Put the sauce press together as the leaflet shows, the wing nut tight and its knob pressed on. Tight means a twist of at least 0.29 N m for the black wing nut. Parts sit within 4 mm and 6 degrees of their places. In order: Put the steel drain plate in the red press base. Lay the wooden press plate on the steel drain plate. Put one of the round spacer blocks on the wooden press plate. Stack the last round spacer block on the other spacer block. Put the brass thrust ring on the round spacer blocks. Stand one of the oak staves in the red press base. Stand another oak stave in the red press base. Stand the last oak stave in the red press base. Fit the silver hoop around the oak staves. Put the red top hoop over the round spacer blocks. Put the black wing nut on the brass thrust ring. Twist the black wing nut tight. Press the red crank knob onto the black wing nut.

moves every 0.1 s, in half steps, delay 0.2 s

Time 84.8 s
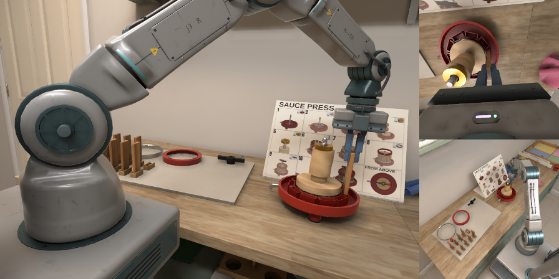C514 R593550404500600500592500461009e517459371

R498510499
R498510499
R501510498
R501510498
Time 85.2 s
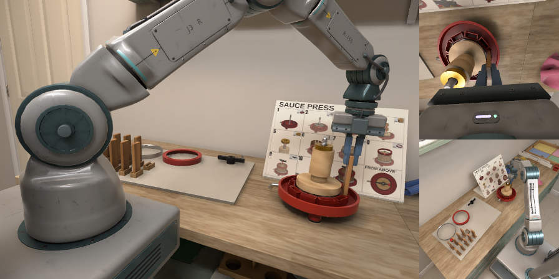C514 R592552404501600500592499462009e517459372

R501510498
R501510498
R501508498
hold
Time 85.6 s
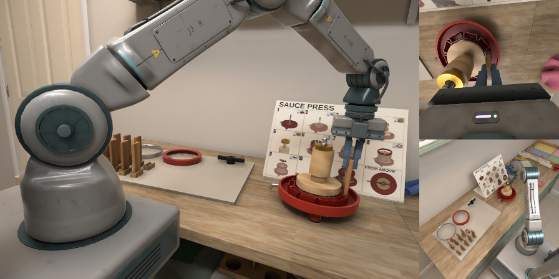C514 R593554404500600500592500462009e518460372

hold
R499502497500500500515
R499502497500500500511
hold
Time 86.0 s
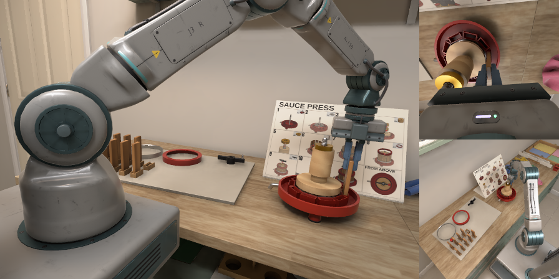C514 R593555404500600501592500462009e518461372

hold
R499488502
R500466500
R500456500
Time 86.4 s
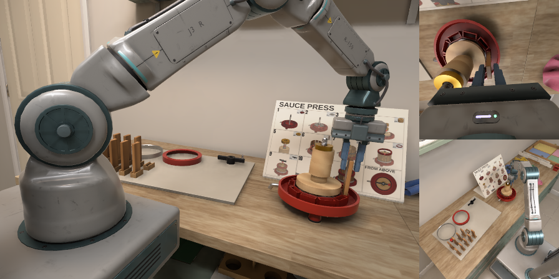C514 R592555403500600501592500461020e518461371

R496462499
R488464498
R473452493
R453440490
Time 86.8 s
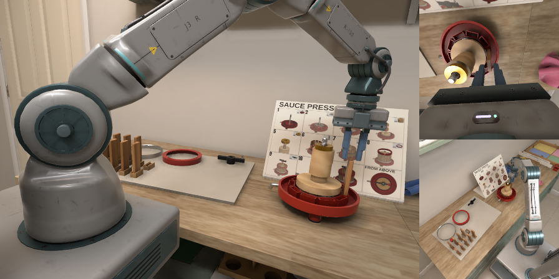C514 R592547403500600501592500461020e516458371

R432434494
R417440508
R408454522499498502500
R404472533499498502505
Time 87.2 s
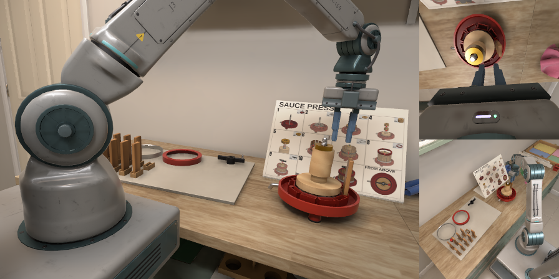C514 R581534402501600501592499461020e507447368

R404488541
R406496548
R408500553500498500500
R411506559
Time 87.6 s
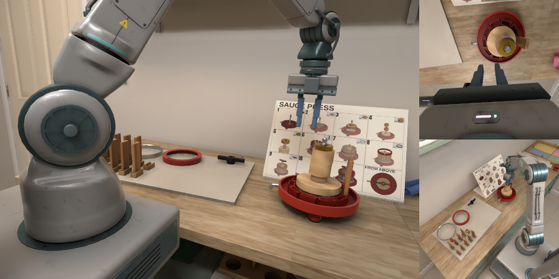C514 R560529410501600501593500462025e492437367

R412512561
R410514560
R407512557499498502500
R404510554499498502504
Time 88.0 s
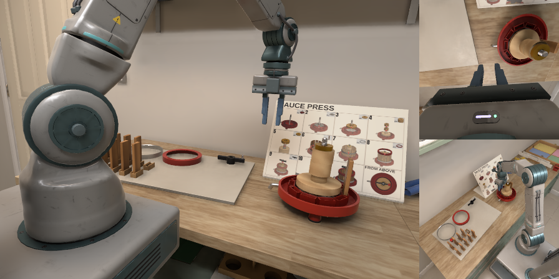C514 R541531422501600501593499463025e482433369

R402508552
R403508550
R408508549500498500500
R407512545
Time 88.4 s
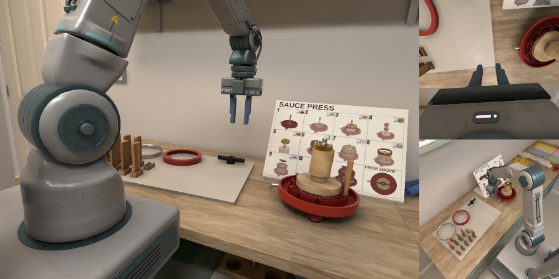C514 R520533434500600500593500464029e475432372

R402514539
R396514533
R392514531
R392516525500498500500
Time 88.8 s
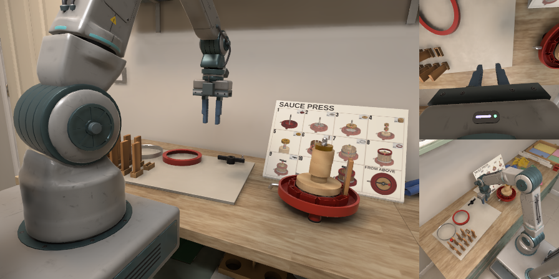C514 R499536443501600500594499465029e469431375

R392516519
R393518510
R394522507
R396526503
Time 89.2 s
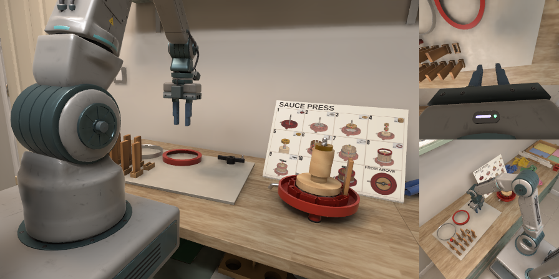C514 R476539448501600500594499465029e462430377

R398528497499498502500
R403530495
R412532492
R435528493
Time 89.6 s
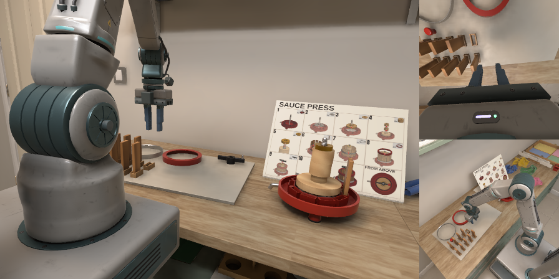C514 R453545448500600500594499466029e456431380

R462522494502500501500
R485516495
R494508498
hold
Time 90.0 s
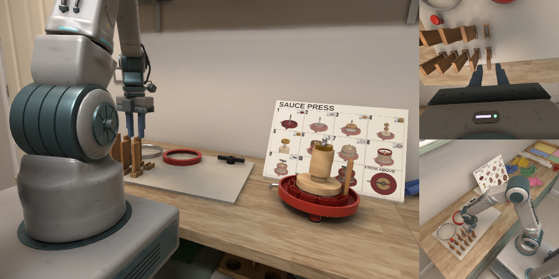C514 R441551447500600500594500466029e452432383

hold
hold
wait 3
R502514501
R503526499
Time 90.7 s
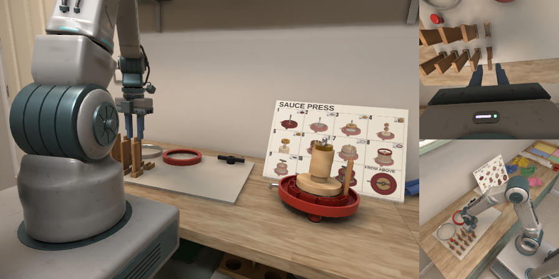C514 R441551447500600500594500466029e451432383

R503534499
R503532497
R501528496
R501524498
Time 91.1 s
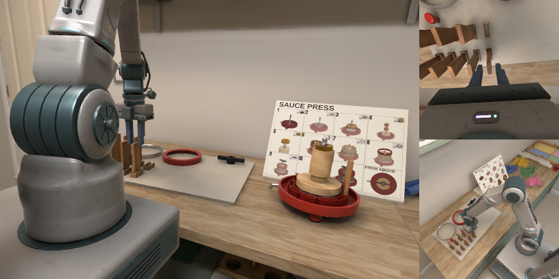C514 R441557447500600500594500466029e452434386

R500514500
hold
hold
R500500500500500500471
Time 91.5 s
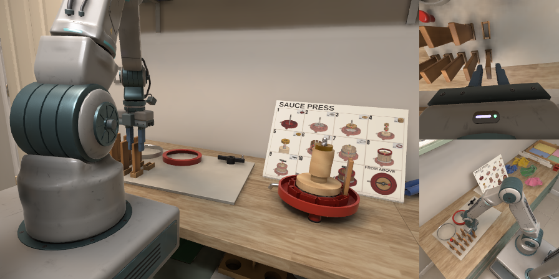C514 R441561446500600500594500466029e452435390

R500500500
hold
hold
hold
hold
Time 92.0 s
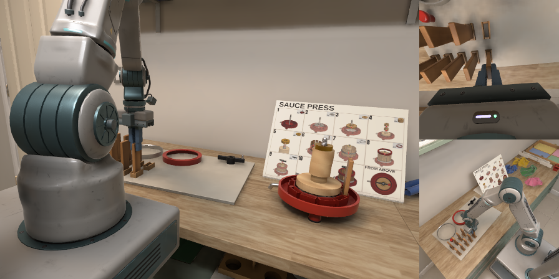C514 R441561446500600500594500466009e452435390

R500478500
R502458501
R514444503500498500500
R531444508500494500500
R557446513500492500500
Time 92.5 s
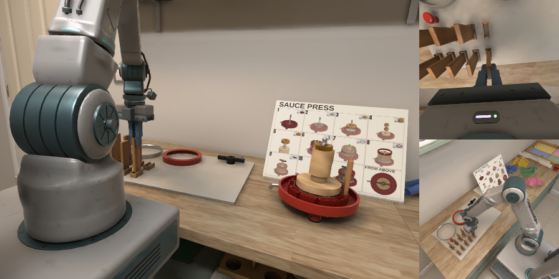C514 R441555446500600500594500467009e452434387

R578450512500490500500
R595456511498490499500
R604462512498490499500
R607474509500490500500
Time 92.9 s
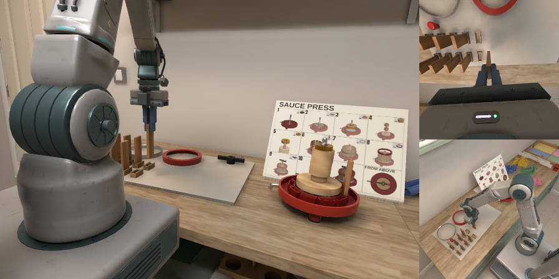C514 R455544449500600501596500473009e455431380

R606482504500490500500
R606484498501490498500e540506494
R608484492501490498500
R608486486500490500500
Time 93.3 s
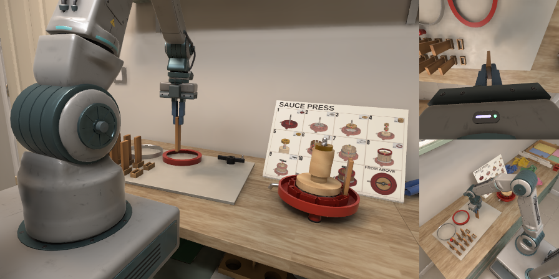C514 R478538450500600500598500480009e462431378

R606490485500488500500
R604496485500488500500
R603500482500490500500
R604498480501490498500
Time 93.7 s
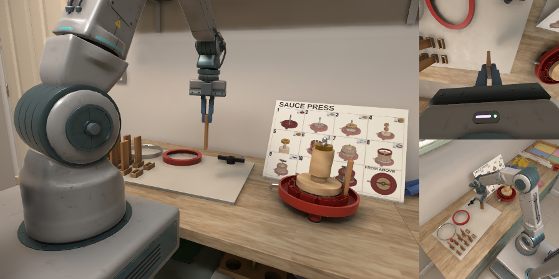C514 R501535448500600500599500489009e471432377

R606494481501490498500
R605494476500490500500
R604496472500490500500
R603498469501490498500
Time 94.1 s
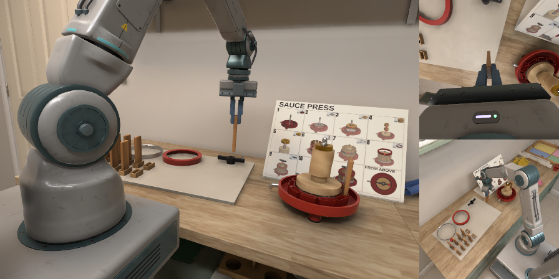C514 R524535443500600500600500496009e480436377

R603498471501488498500
R599496470500488500500
R597494469500490500500
R597492467501490498500
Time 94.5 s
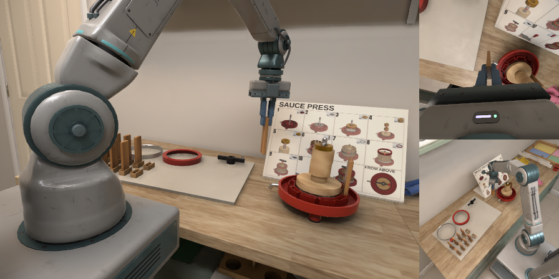C514 R546534437500600500600500505009e490440377

R598492466499490497500
R602498460498490499500
R603508457500490500500
R595524456500490500500
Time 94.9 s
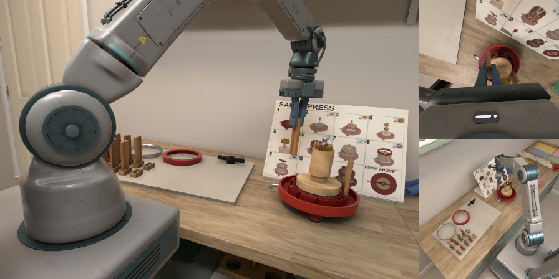C514 R567533430500600500599500513009e501447376

R583538454501490498500
R566550455501490498500
R549552455501492498500
R532542468
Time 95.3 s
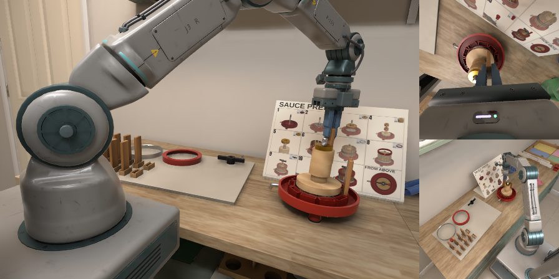C514 R587539420500600500598500520009e514457374

R516528482
R506514494500500500500
R503504499
hold
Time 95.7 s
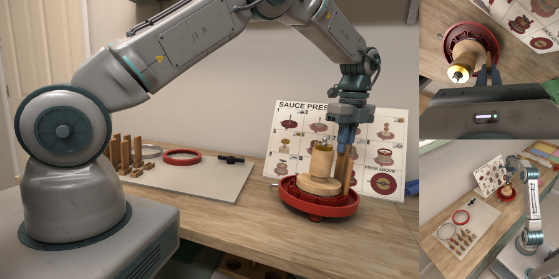C514 R593547414501600500597499523009e519462372

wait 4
R500502500
R501506503
R501510504500498500500
R501510503
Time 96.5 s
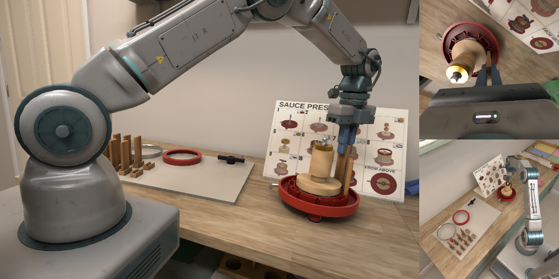C514 R593547414500600500597500523009e520463372

R499510502
R500510500
R500512500
R502510501
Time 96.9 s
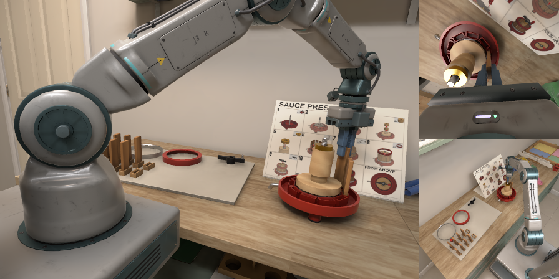C514 R593549414500600500597500524009e520464372

R502510501
R502510501
R500510500
R500510500
